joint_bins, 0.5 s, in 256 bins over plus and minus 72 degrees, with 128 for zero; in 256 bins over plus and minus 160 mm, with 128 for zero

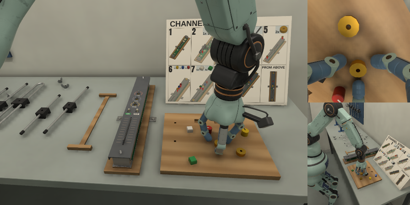R joints 28 35 109 8 30 -163, 401 -225 15, 0 0 -100, -63 78 0, 37, tips 0 -27 147, 22 13 147, -24 13 147. Torso joints 280. Base. Camera -8 -226 404, 76 34 -56, 38 -92 -5

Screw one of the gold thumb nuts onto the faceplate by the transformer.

128 128 128 128 128 128 32 128 137 128 121 124 128 135 124 128 128 128 128 128
